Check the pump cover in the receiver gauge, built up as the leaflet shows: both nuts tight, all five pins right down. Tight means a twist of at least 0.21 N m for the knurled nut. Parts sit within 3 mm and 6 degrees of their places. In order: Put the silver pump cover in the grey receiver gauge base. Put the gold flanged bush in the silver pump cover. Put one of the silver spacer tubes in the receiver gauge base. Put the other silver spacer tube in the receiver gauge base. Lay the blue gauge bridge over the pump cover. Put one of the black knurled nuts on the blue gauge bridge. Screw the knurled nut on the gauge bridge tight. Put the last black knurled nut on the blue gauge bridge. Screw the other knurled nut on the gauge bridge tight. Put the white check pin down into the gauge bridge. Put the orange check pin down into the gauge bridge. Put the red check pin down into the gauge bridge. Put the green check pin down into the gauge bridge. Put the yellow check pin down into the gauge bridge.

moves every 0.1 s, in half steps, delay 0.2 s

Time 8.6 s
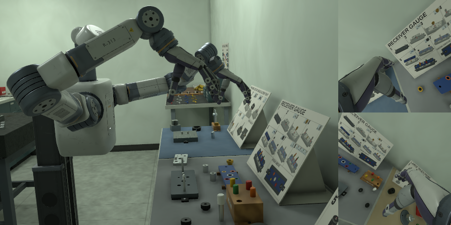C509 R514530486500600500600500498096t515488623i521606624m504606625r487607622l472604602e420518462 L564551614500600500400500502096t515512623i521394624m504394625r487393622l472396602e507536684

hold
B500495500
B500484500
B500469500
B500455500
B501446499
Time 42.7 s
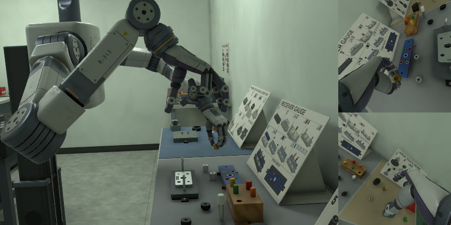C509 R513530445500600500600500498096t515488623i523606624m506606625r490540566l479539559e431536427 L541590595500600500438500578020t516471624i524436625m507435625r490459557l478459551e484508676

L424500416
L424502416
L426508417e526544453
L431526422
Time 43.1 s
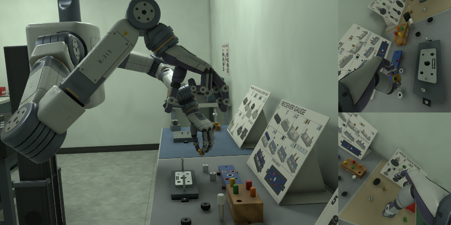C509 R513530445500600500600500498096t515488623i523606624m506606625r490540566l479539559e431536427 L525590577500600500437500578020t516471624i524436625m506435625r490458556l478458551e487516671

L440544433
L460552457
L482548482
L495532496
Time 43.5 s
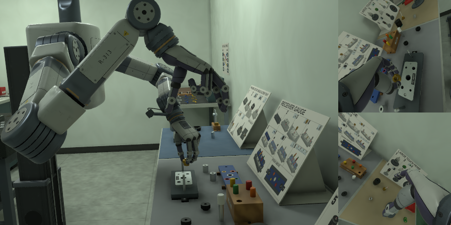C509 R514530445500600500600500498096t515488623i523606624m506606625r490540566l479539559e431536427 L510596560500600500437500578020t516471624i524436625m506435625r490458556l478458551e491527661

L500516500
Lt500487496r500499499
hold
hold
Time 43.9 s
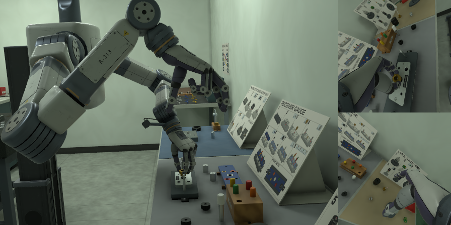C509 R514529446500600500600500498096t515488623i523606624m506606625r490540566l479539559e431536427 L508603558500600500437500578020t516471624i524436625m506435625r490458556l478458551e490533658

hold
L499502502499500498500
L499506502499500496500
L498506499499500496500
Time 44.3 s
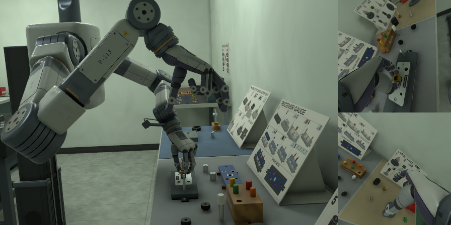C509 R514530445500600500600500498096t515488623i523606624m506606625r490540566l479539559e431536427 L508603558500600500437500578020t516471624i524436625m506435625r490457556l478458551e490533658

L501506498
L500506500
L500506500
L500506500
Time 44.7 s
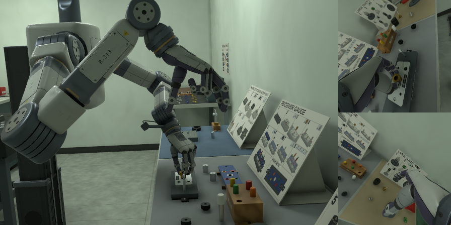C509 R513530445500600500600500498096t515488623i523606624m506606625r490540566l479539559e431536427 L508604558503600499437502578020t516471624i524436625m506435625r490457556l478458551e489535658

L500506500t499488497
L500506500
L500504500
L500504500
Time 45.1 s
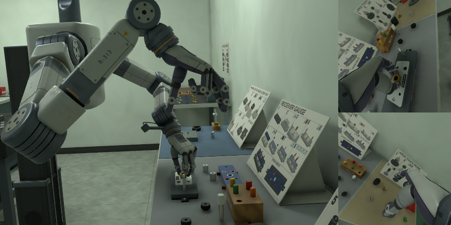C509 R514530445500600500600500498096t515488623i523606624m506606625r490540566l479539559e431536427 L508605558503600499437502578020t515471624i524436625m506435625r490457556l478458551e488535658

L500506500
hold
hold
hold
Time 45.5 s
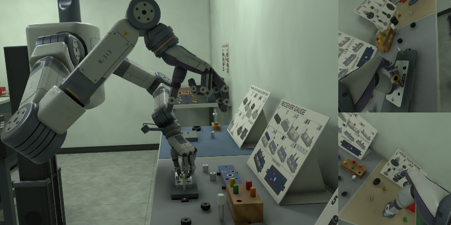C509 R514530445500600500600500498096t515488623i523606624m506606625r490540566l479539559e431536427 L508606558503600499437502578020t514471624i524436625m506435625r490457556l478458551e488536658

L500500500t501493498i500503499m500504498
L500498500t500499500i500500501m500501500
Lt500502500i500498500m500498500
Lt500504500i500496500m500496500
Lt500507500i500492500m500493500r500501502l500501501
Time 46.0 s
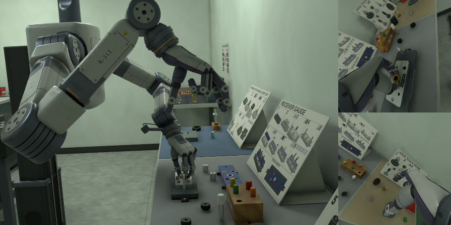C509 R514530445500600500600500498096t515488623i523606624m506606625r490540566l479539559e431536427 L508606558502600499437502578021t514472624i524436626m506435625r490457556l478458551e488536658

Li500494500r500502506l501502505
Lt501503500r500501504l500501504
Lm501500500r500503504l501502504
L500496500i500499500m501500500r500502503l500501504
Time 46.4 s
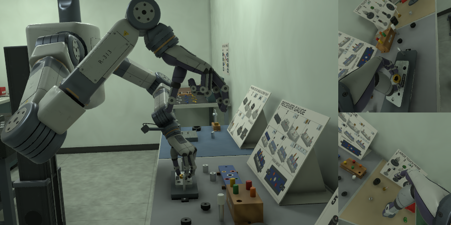C509 R513530445500600500600500498096t515488623i523606624m506606625r490540566l479539559e431536427 L508606558503600499437502578035t514478624i524428626m506428625r490459558l478460552e488536658

L501480502500502500500r500501503l500500504e510480503
L507462504500506500500r500500502
L532464513501520502500r500500502
L560476523501532502500
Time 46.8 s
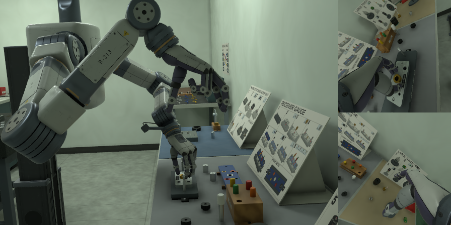C509 R514530445500600500600500498096t515488623i523606624m506606625r490540566l479539559e431536427 L508605558503600499438502578036t515479624i524427626m507427625r490461563l478461558e489534658

L579486529501538502500r500499501
L581494531501538504500r500499501
L571502527499532502500
L559506521500524500500e530440469
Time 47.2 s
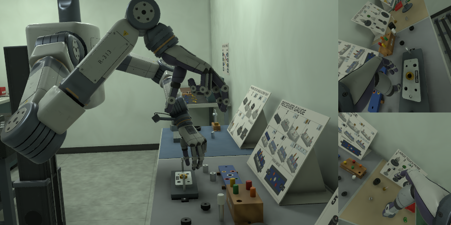C509 R513529445500600500600500498096t515488623i523606624m506606625r490540566l479539559e431536427 L518599562501600500455500589036t515479624i524427626m507427625r490461565l478460559e495519660

L549510518500522500500e511488484
L541516516500522500500e494534500
L524528511499520502500e487558502
L510530507499516502500e490544499
